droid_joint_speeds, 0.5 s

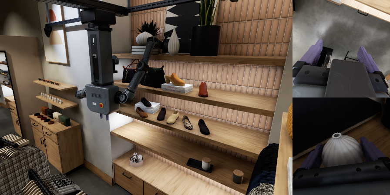R joints 153 22 -101 25 -80 -26 -74, 567 -490 1132, 78 -57 -26, -59 -81 0, 94. L joints 40 71 -62 124 -81 -23 137, 314 341 252, 0 0 -100, 0 -100 0, 94. Torso joints 781. Base. Camera -1190 -1240 1131, 82 51 -27, 53 -85 0

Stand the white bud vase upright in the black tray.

[0.00, 0.03, 0.01, 0.07, -0.03, -0.01, 0.05, 0.00, 0.00, 0.00, 0.00, 0.00, 0.00, 0.00, 0.00, 0.00, 0.000, 0.000, 0.000, 0.000]
